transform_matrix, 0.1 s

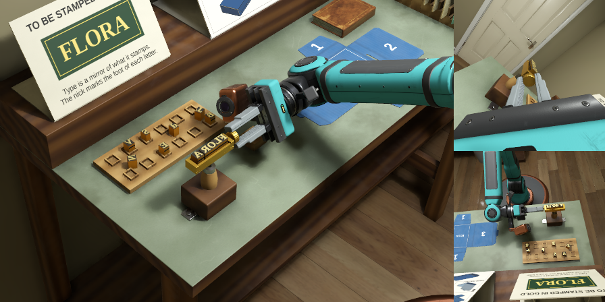R 587 6 126, 34 94 0, 46 -17 87, 23. Base. Camera 218 947 1059, 27 -67 -69, -91 -41 3
matrix: -0.819 0.464 0.338 0.587 0.294 -0.167 0.941 0.006 0.493 0.870 0.000 0.126; gripper: 0.023
base: 0.000 0.000 0.000

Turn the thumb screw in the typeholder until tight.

matrix: -0.835 0.434 0.338 0.587 0.298 -0.159 0.941 0.007 0.462 0.887 0.003 0.127; gripper: 0.037
